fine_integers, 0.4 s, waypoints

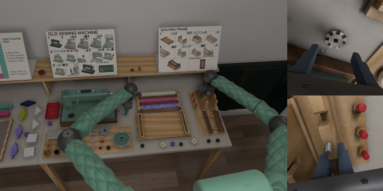R 934 -292 69, 0 0 -100, 0 100 0, 12. L 872 283 57, -3 21 -98, -99 -14 0, 62. Base. Camera -58 310 1391, 61 -10 -78, -11 -99 4
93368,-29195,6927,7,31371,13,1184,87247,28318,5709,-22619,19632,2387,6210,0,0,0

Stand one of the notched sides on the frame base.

93367,-29305,6954,6,31391,-83,2,87366,27960,1882,-22611,19638,2387,5610,5,7,1
